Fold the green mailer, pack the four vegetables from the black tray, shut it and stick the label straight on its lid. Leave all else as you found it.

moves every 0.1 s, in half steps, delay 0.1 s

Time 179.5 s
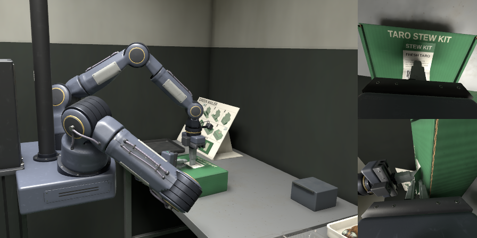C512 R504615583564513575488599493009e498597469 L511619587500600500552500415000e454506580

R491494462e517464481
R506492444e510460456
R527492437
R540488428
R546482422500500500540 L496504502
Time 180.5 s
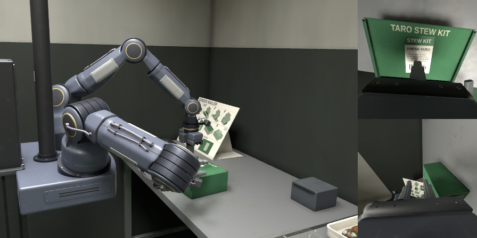C512 R525605543564513575488599493046e490562430 L506615584500600500552500415000e450501578

R567462411 L474518487
R559468424 L484522495
R546474438 L492518498
R523484467 L498514501
L498514501
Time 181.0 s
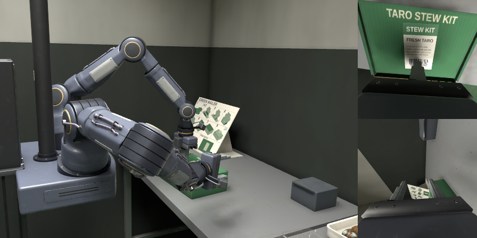C512 R539598525564513575488599493060e477551417 L503619582500600500552500415000e451502577

R498498501
hold
hold
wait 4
R497496504
hold
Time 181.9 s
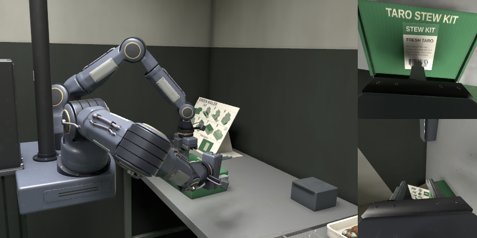C512 R539598525564513575488599493060e477551418 L503619582500600500552500415000e451502577

hold
hold
R498498501500500500540 L496484502
R498498501500500500540 L491458505
R496498500499500498540 L476434522
R496498500499500498540 L456430540500500500540
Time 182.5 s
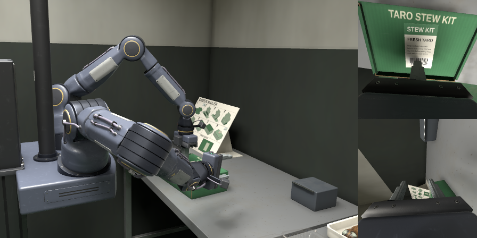C512 R539597525564513575488599493060e477551418 L502614583500600500552500415000e447496578

R496498502500500500540 L439442559500500500540
R498498501500500500533 L429458571500500500540
L425466575500500500540
L422466575500500500540
L423464576500500500540
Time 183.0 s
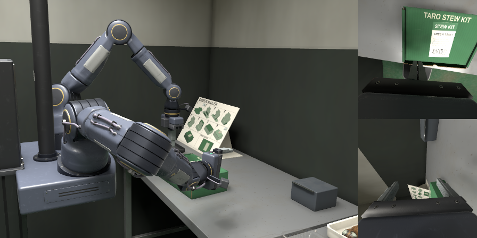C512 R539597525564513575488599493110e477551418 L485600600501600500552500415016e431483589

L423464576500500500540
L424466574501500502540
L428470569501500502540
L439474559501500502540
L456480545500500500529
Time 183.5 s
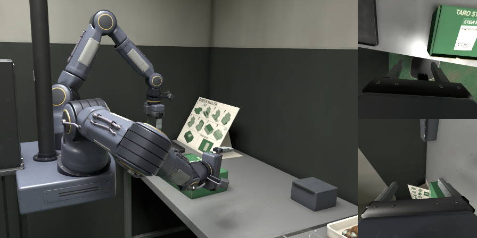C512 R539597525564513575488599493110e477551417 L465591620501600500552500415088e414476599

R498498501 L476490522
hold
hold
hold
hold
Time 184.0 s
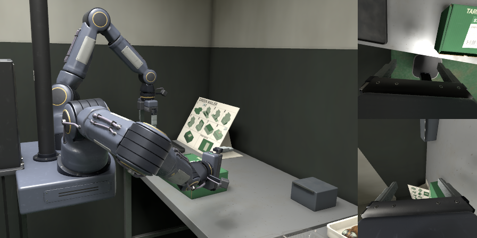C512 R539597525564513575488599493110e477551418 L461590624501600500552500415110e411475600

hold
R497498499
hold
hold
hold
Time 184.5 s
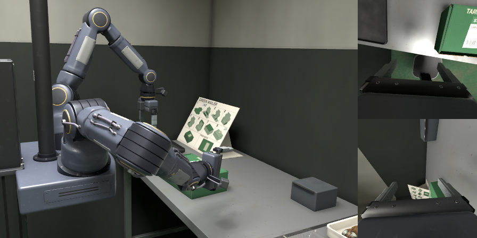C512 R539597525564513575488599493110e477551417 L461590624501600500552500415110e411475600

hold
hold
hold
hold
hold
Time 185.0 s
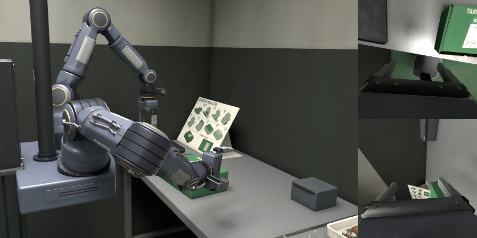C512 R539597525564513575488599493110e477551417 L461590624501600500552500415110e411475600

done
